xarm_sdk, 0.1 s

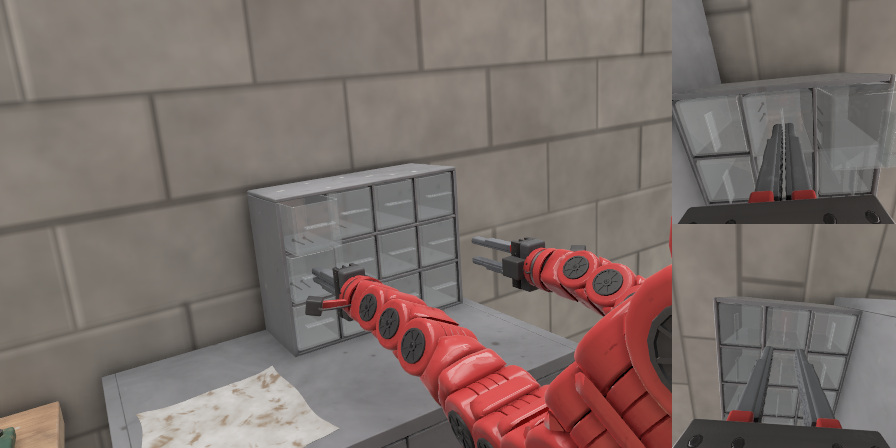R 764 -195 155, 100 0 0, 0 0 -100, 27. L 858 95 154, 100 0 -1, 1 0 100, 3. Camera 29 454 443, 88 -43 -21, -46 -88 -10
right.set_servo_cartesian([763.6, -194.6, 155.3, -90.2, 0.1, -90.1])
right.set_gripper_position(287)
left.set_servo_cartesian([857.9, 94.8, 153.9, 90.4, 0.0, 90.1])
left.set_gripper_position(28)

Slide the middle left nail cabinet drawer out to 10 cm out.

right.set_servo_cartesian([763.1, -194.3, 155.6, -90.1, 0.1, -90.1])
left.set_servo_cartesian([845.1, 94.9, 155.2, 90.2, 0.1, 90.0])
left.set_gripper_position(35)
